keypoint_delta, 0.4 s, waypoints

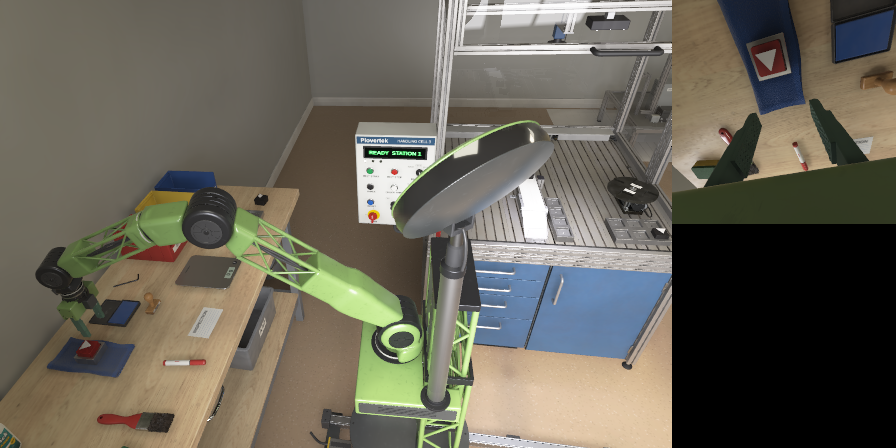R -813 1041 886, 0 100 0, 14 0 99, 64. Base. Camera 1296, -4 62 79, 100 6 0

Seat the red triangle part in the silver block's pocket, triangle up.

done
